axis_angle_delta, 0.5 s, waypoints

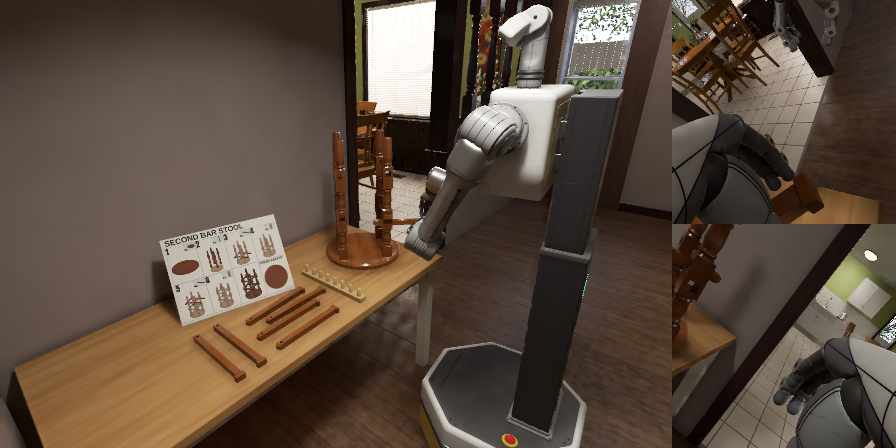R 424 -482 802, 34 -1 -94, 94 -3 34, 44, tips 14 21 134, 25 81 136, 6 81 135, -11 82 131. L 400 -210 787, 2 2 -100, -62 78 0, 44, tips 14 -20 134, 25 -81 135, 7 -81 135, -11 -82 132. Base. Camera -198 1210 1411, 56 -73 -39, -80 -60 -4

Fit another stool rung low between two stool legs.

right position: 0.0 0.0 0.0; gripper: 4.5; thumb: 0.0 0.0 0.0; ring: -0.1 -0.1 0.0
left position: -6.8 -2.8 -0.8; rotation: 0.47 -0.47 0.74 1.5; gripper: 4.5; thumb: 0.0 0.0 0.0; index: 0.1 0.0 0.0; middle: 0.0 0.0 0.0; ring: 0.0 0.0 0.0
base: 0.0 0.0 0.0
